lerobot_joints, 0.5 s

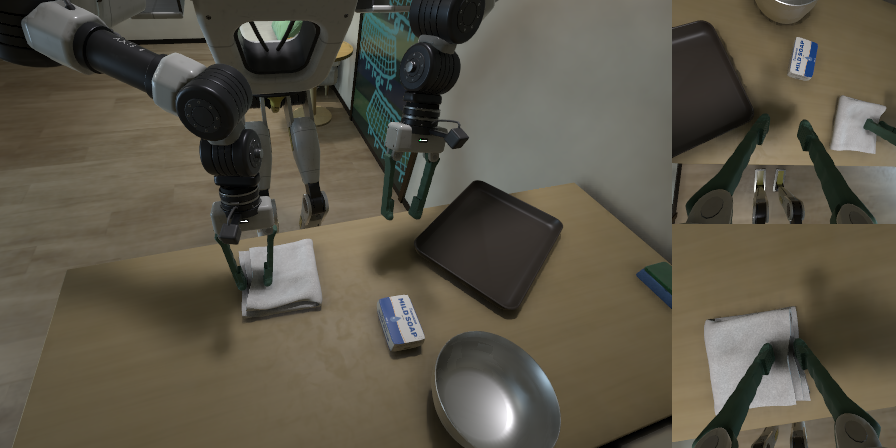R joints 120 21 -106 86 -68 -15 -22, 678 -167 889, 31 -1 -95, -5 -100 0, 31. L joints 134 25 -109 100 -61 -7 -16, 661 131 993, 37 -15 -92, -5 -99 14, 45. Torso joints 435. Camera 1045 -147 1429, -64 24 -73, 28 96 7
{"right_j1.pos": 120.5, "right_j2.pos": 20.8, "right_j3.pos": -105.6, "right_j4.pos": 86.2, "right_j5.pos": -68.1, "right_j6.pos": -14.6, "right_j7.pos": -22.0, "right_grip.pos": 25, "left_j1.pos": 134.4, "left_j2.pos": 25.0, "left_j3.pos": -109.2, "left_j4.pos": 100.0, "left_j5.pos": -60.9, "left_j6.pos": -7.1, "left_j7.pos": -16.4, "left_grip.pos": 36, "t1.pos": 434.6}

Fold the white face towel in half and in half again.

{"right_j1.pos": 120.2, "right_j2.pos": 19.5, "right_j3.pos": -105.4, "right_j4.pos": 85.2, "right_j5.pos": -68.3, "right_j6.pos": -14.4, "right_j7.pos": -21.8, "right_grip.pos": 7, "left_j1.pos": 134.4, "left_j2.pos": 25.0, "left_j3.pos": -109.2, "left_j4.pos": 99.9, "left_j5.pos": -60.9, "left_j6.pos": -7.1, "left_j7.pos": -16.4, "left_grip.pos": 36, "t1.pos": 434.5}
